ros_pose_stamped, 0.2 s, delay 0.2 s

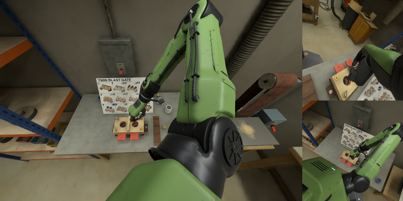R 345 -224 220, 0 0 -100, 24 97 0, 2, tips 18 34 106, 18 57 108, 6 45 63, -10 42 56. Base. Head -49 52. Camera 100 -57 757, 41 -47 -78, -75 -66 0
pose: {position: {x: 0.3451, y: -0.2244, z: 0.2203}, orientation: {x: -0.122, y: -0.993, z: -0.001, w: 0.002}}
gripper: {position: 0.0021}
thumb: {thumb_x: 0.0178, thumb_y: 0.0338, thumb_z: 0.1062}
index: {index_x: 0.0184, index_y: 0.0571, index_z: 0.1083}
middle: {middle_x: 0.0063, middle_y: 0.0448, middle_z: 0.0629}
ring: {ring_x: -0.0099, ring_y: 0.0423, ring_z: 0.0558}
base: {forward: 0.0000, left: 0.0000, turn_left: 0.000}
head: {pan: -0.849, tilt: 0.900}

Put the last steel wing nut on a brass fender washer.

pose: {position: {x: 0.3448, y: -0.2241, z: 0.1714}, orientation: {x: -0.122, y: -0.993, z: -0.002, w: 0.002}}
gripper: {position: 0.0000}
thumb: {thumb_x: 0.0179, thumb_y: 0.0370, thumb_z: 0.1041}
index: {index_x: 0.0195, index_y: 0.0524, index_z: 0.1053}
middle: {middle_x: 0.0063, middle_y: 0.0449, middle_z: 0.0629}
